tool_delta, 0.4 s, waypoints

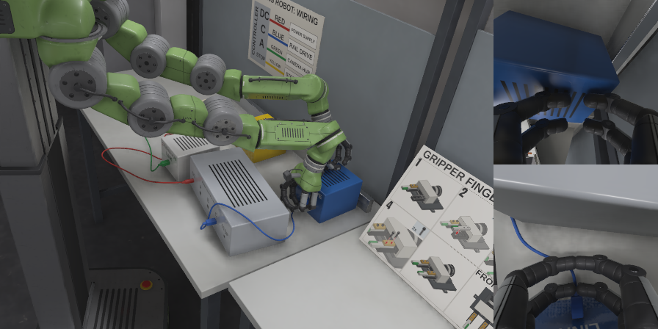R 194 886 1057, -27 96 -4, -50 -11 86, 0, tips 18 -4 131, 18 5 131, -18 8 131, -18 -8 131. L 333 810 1159, 39 85 -35, 69 -2 73, 13, tips 18 16 127, 18 -13 126, -18 -17 130, -18 17 130. Base. Camera 1726, 4 57 82, 100 -7 0

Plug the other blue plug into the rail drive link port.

R499499501500500500518t500488501i500512500m500511500r500489500 L513496516502500499506t500502503i500496504m500500500r500500500 B500500500
